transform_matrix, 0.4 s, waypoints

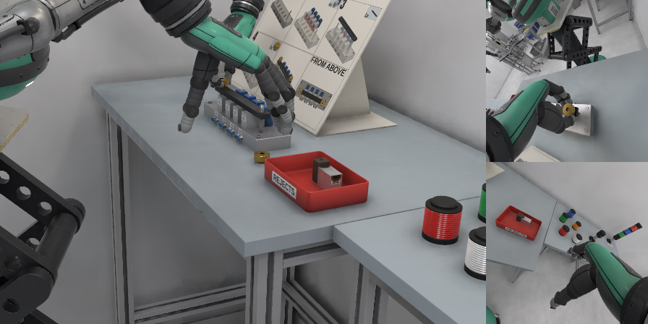R 410 -171 187, 0 0 -100, 99 17 0, 96, tips 15 -12 123, 21 106 124, 4 106 125, -13 107 122, -28 104 102. L 385 425 80, 0 0 -100, 54 84 0, 20, tips 14 -29 124, 24 -64 125, 6 -64 125, -10 -43 56, -22 -42 51. Camera 410 -1021 466, 1 93 -36, 100 -1 2
right matrix: -0.170 0.985 0.002 0.410 0.985 0.170 0.002 -0.171 0.002 0.002 -1.000 0.187; gripper: 0.096; thumb: 0.015 -0.012 0.123; index: 0.021 0.106 0.124; middle: 0.004 0.106 0.125; ring: -0.013 0.107 0.122; little: -0.028 0.104 0.102
left matrix: -0.839 0.544 0.004 0.385 0.544 0.839 -0.002 0.425 -0.004 0.001 -1.000 0.080; gripper: 0.020; thumb: 0.014 -0.029 0.124; index: 0.024 -0.064 0.125; middle: 0.006 -0.064 0.125; ring: -0.010 -0.043 0.056; little: -0.022 -0.042 0.051

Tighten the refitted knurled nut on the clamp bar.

right matrix: -0.170 0.985 0.001 0.410 0.985 0.170 0.002 -0.170 0.002 0.002 -1.000 0.187
left matrix: -0.478 0.879 0.001 0.384 0.879 0.478 -0.001 0.426 -0.001 0.000 -1.000 0.079; gripper: 0.005; thumb: 0.016 -0.047 0.118; index: 0.022 -0.054 0.122; middle: 0.006 -0.056 0.122; ring: -0.011 -0.042 0.056; little: -0.021 -0.041 0.051
